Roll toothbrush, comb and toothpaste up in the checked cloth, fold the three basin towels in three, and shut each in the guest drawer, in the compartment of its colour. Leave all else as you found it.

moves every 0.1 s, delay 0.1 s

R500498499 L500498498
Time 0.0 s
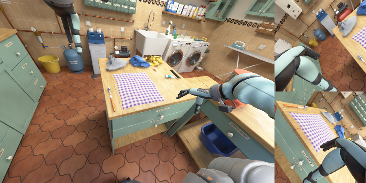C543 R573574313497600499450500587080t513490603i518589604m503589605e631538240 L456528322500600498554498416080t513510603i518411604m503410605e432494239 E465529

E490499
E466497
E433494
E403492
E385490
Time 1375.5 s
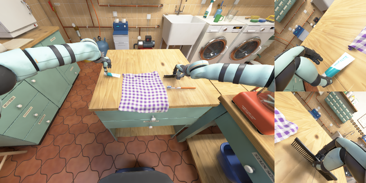C550 R566599365495596528496472596008t512528604i516548606m503549605e610535277 L452592375499600499489499401047t512491604i518431605m504431606e412536288 E497534

hold
Rm500504500
hold
hold
Rt501498500i500502500m500502500
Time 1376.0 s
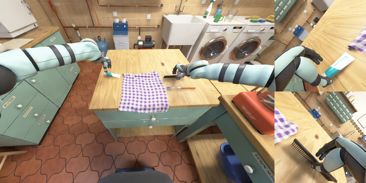C550 R566599365494596528496472596017t512525604i517555606m503554605e610535277 L452592375499600499489499401047t512491604i518431605m504431606e412536288 E497534

R499498498t500495500i500504500m500505500
hold
R499499498
hold
hold
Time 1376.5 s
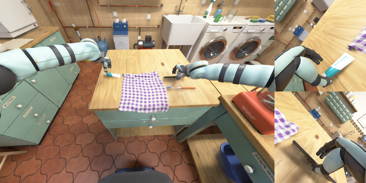C550 R566599365494596528496472596026t512520604i517559606m503559605e610535277 L452592375499600499489499401047t512491604i518431605m504431606e412536288 E497534

Rt501498500i500502500m500502500
R500498498t501495500i500505500m500504500
hold
hold
hold
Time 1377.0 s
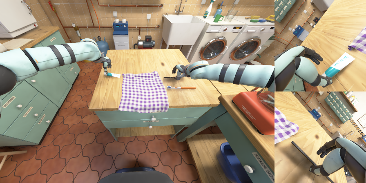C550 R566599364494596528496472596034t513516604i517563606m503563605e610535276 L452592375499600499489499401047t512491604i518431605m504431606e412536288 E497534

hold
R499498498t500498500i500502500m500502500
R499497496t500497500m500503500
R499497495t500498500m500502500
R500498494t500496500i500504500m500504500
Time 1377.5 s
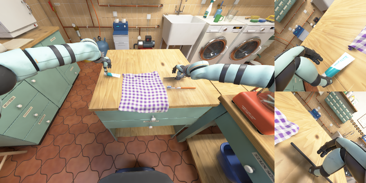C550 R566599364495596528496472596039t513513604i517565606m503565605e610535276 L452592375499600499489499401047t512491604i518431605m504431606e412536288 E497534

R500498493
R500494495
R499490497
R499488497
R499487498499500500500
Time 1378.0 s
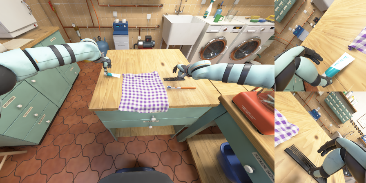C550 R566596362494596528496472596045t513510604i517568606m503568605e612534275 L452592375499600499489499401047t512491604i518431605m504431606e411536288 E497534

R500489500495501500500
R500491501490502499500
R499492502488502499500
R499492502488502499500
R499491502488502498500
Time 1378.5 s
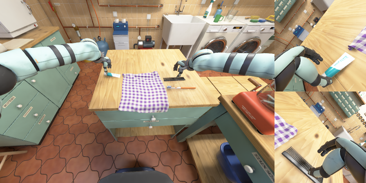C550 R566592362496599513499487599046t513510604i517569606m503569605e608529276 L452592375499600499489499401047t512491604i518431605m504431606e412536288 E497534

R499491502489502499500e483493512
R500494501
R500496499498501500500
hold
R499499499
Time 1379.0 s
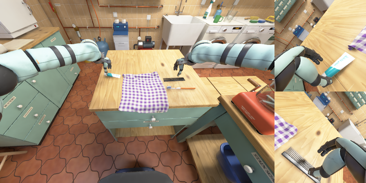C550 R566589363497600500501500600046t513510604i517569606m503569605e603526280 L452592375499600499489499401047t512491604i518431605m504431606e412536289 E497534

R499499499
Rt500498500i500503500m500496498
Rt500491501i499510501m500485491
Rt500484500i497516499m501473476
Rt500482499i496517498m502473464
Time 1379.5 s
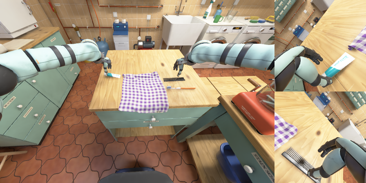C550 R566589363497600500501500600049t513505605i517575607m503559600e603526280 L452592375499600499489499401047t512491604i518431605m504431606e412536289 E497534

Rt500487498m501484468
Rm501493480
hold
Rm500499496
Rt500504501i499498501m500500498
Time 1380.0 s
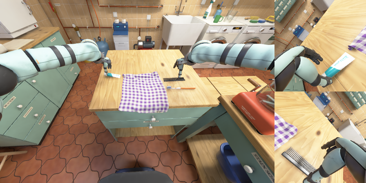C550 R566589363497600500501500600060t513490603i513589604m505536564e603526280 L452592375499600499489499401047t512491604i518431605m504431606e412536289 E497534

R499502498i499496501
R499506498500499500500t500507501i499493501
R500508498t500507498i500493499
R500508498500499500500t500507496i500494497
R500508498t500505494i500495494
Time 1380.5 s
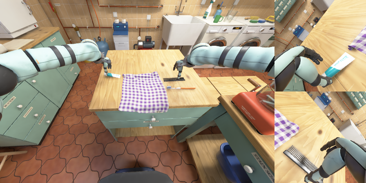C550 R566593363497600500500500600048t513498604i513580605m505537563e603527280 L452592375499600499489499401047t512491604i518431605m504431606e412536289 E497534

R500508498t500506492i500494491
R500508497501499499500i500491489
R500508497t500505493i500496494
R500508497t500505494i500496495
R500508498t500503499i500499500
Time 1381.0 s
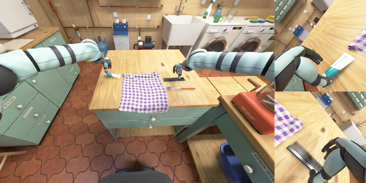C550 R566598362497600501499499600034t513506594i513570593m505537563e604530281 L452592375499600499489499401047t512491604i518431605m504431606e412536289 E497534

R500507499t500506499i501494498m500500498
R500508499t500501500i500500499m501500500
R499508499t500504498i500497499m500500499
R499507499t500499498i500502500m500500501
R499505498i500501500
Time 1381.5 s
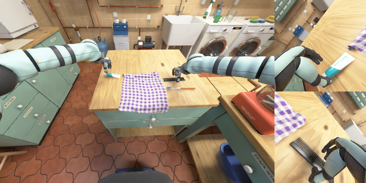C550 R566604362497600501499499600028t513511592i513567591m505537562e603532282 L452592375499600499489499401047t512491604i518431605m504431606e412536289 E497534

R500504498
R500504498
R499503499
R499501499
hold
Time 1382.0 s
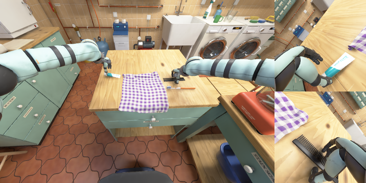C550 R566607362497600501499499600030t513510591i513568591m505537562e603534283 L452592375499600499489499401047t512491604i518431605m504431606e412536289 E497534

hold
Rt500502500i500497500
Rt501505500i501495500
hold
Rt501505500i501495500
Ri500495500
Ri500495500
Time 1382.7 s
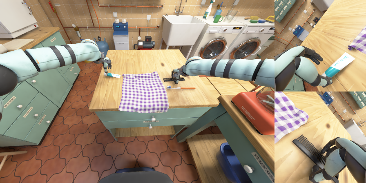C550 R566607362497600501499499600023t513515591i514564591m505537562e603534283 L452592375499600499489499401047t512491604i518431605m504431606e412536289 E497534

Rt500502500i500495500
Ri500498500
Rt500500499
Rt500502499i501497499m500500497
Rt500503499
Rt500505499i501495498
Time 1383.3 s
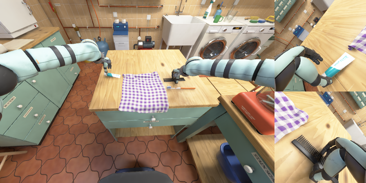C550 R566607362497600501499499600018t514517590i514559591m505537561e603534283 L452592375499600499489499401047t512491604i518431605m504431606e412536289 E497534

R499498498i500495499m500500497
Ri500494499
Rm500500497
Rm500500497
hold
R500497498
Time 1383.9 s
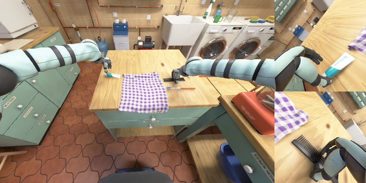C550 R566607362497600501499499600017t514518591i514559592m505537556e603534283 L452592375499600499489499401047t512491604i518431605m504431606e412536289 E497534

R500492498i501494498m500500498
R499489498
R499489499
R498489498m500501499
R495488497
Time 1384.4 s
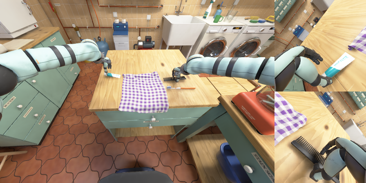C550 R566603362497600501499499600017t514518591i514559592m505537554e604533282 L452592375499600499489499401047t512491604i518431605m504431606e412536289 E497534

R492488497e495493502
R492489496
R492489496
R492487497
R485490495
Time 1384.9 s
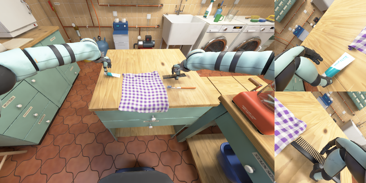C550 R563597360497600501499499600018t514518591i514559592m505538553e603528281 L452591375499600499489499401047t512491604i518431605m504431606e412536288 E497534

R474495492
R467497491
R466498490
R467498490499501500500
R467498490e479496511
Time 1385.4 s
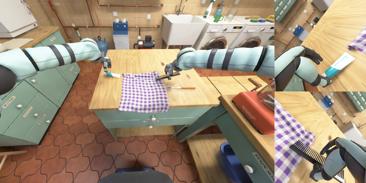C550 R549595357497600501499499600018t514518591i514559592m505538553e598526284 L452592375499600499489499401047t512491604i518431605m504431606e412536288 E497534

R467498490
R466498491
R467498492
R467498491501501501500
R467497490
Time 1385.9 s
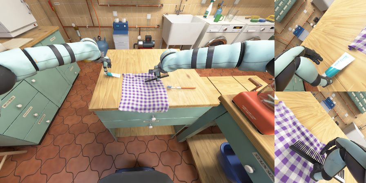C550 R530595353498600500500500600018t514518591i514559592m505538553e587524290 L452591375499600499489499401047t512491604i518431605m504431606e412536288 E497534

R467497491
R472501492
R481506494e481503506
R488509496
R489509496500500500500
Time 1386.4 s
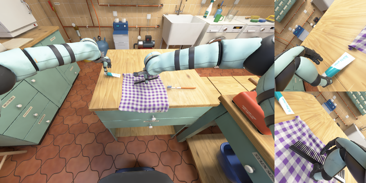C550 R514596349497600501501499600018t514518591i514559592m505538553e576524293 L452592375499600499489499401047t512491604i518431605m504431606e412536288 E497534

R492507496
R496502497
hold
hold
R501499499
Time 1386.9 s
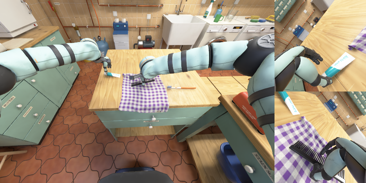C550 R511599348497600501501499600018t514518591i514559592m505538553e572526295 L452592375499600499489499401047t512491604i518431605m504431606e412536288 E497534

hold
hold
R501498499
hold
R501499499
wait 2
R501501499
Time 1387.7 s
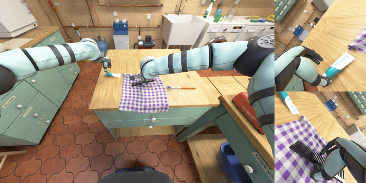C550 R511600349497600501501499600018t514518591i514559592m505538553e572526295 L452592375499600499489499401047t512491604i518431605m504431606e412536288 E497534

R501504500
R501506500
R501506500
R501505500
R500503499
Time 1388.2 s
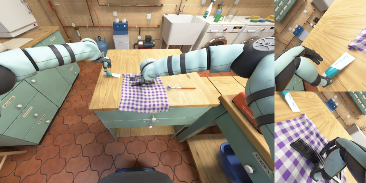C550 R511603349497600501501499600017t514518591i514559592m505538553e572528295 L452592375499600499489499401047t512491604i518431605m504431606e412536288 E497534

R500501499
R500501499
R500501499
R500501499
hold
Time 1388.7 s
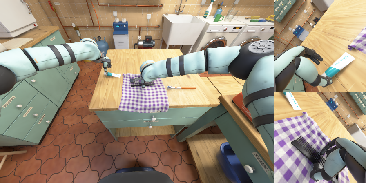C550 R511605349497600501501499600017t514518591i514559592m505538553e572529296 L452592375499600499489499401047t512491604i518431605m504431606e412536288 E497534

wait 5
R500498498
hold
hold
R501498499
Ri501493496
Rt501507498i502490495
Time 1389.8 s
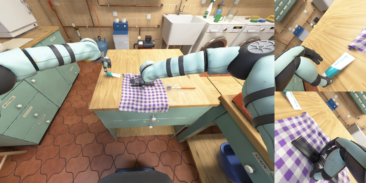C550 R511605349497600501501499600017t514518591i514559592m505538553e572529296 L452592375499600499489499401047t512491604i518431605m504431606e412536288 E497534

hold
Rt501508498
Rt500506498i501493497
Rt500502499i500498499
Rt500500499i500501500
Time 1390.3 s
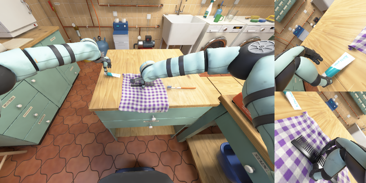C550 R511605349497600501501499600017t515518592i515558591m505538553e572529296 L452592375499600499489499401047t512491604i518431605m504431606e412536288 E497534

Rt500498499i500502500
Rt499497500i499502500
Rt499496500i499504500m500500501
Rt499498500m500499504
Rm500498506
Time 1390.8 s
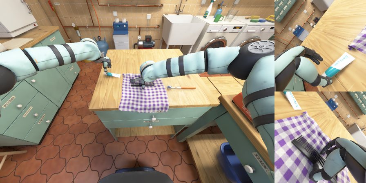C550 R511605349497600501501499600021t514515591i514560591m505538553e572529296 L452592375499600499489499401047t512491604i518431605m504431606e412536288 E497534

Rt499499500i499503501m500499506
Rt498495500i499507500m500500505
Rm500501504
hold
Rt501499500
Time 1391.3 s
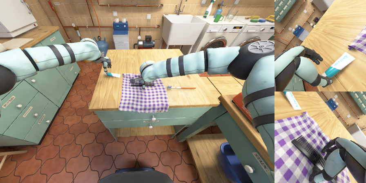C550 R511605349497600501501499600028t512511591i513568591m505536561e572529296 L452592375499600499489499401047t512491604i518431605m504431606e412536288 E497534

Rt501500500
hold
hold
R500493499 L500500499
R500488499 L500502499
R500486498 L500503499
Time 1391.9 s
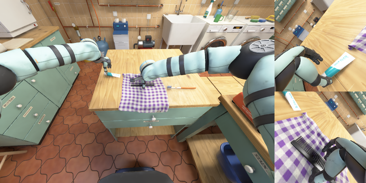C550 R511603349497600501501499600031t513510591i513569591m505537562e572529295 L452592375499600499489499401047t512491604i518431605m504431606e412536288 E497534

R500487498 L500504499
R500487499 L499503500
R503487499 L499503500
R513488498 L499504499
R522489496 L500505498
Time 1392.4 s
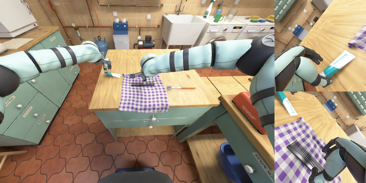C550 R512597349497600501501499600031t513510591i513569591m505537562e573525294 L451595376499600499489499401047t512491604i518431605m504431606e412538289 E497534

R528489495 L501505498
R529490495 L501505498
R528490495e521493490 L500504499
R528490494 L500503499
R529490493 L499503499
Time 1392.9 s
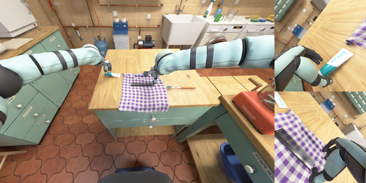C550 R527591347497600501501499600031t513510591i513569591m505537562e586521289 L451598376499600499489499401047t512491604i518431605m504431606e412539289 E497534

R529490493 L499504498
R529489495 L500505498
R526488497 L500504498
R515492498 L500502498
hold
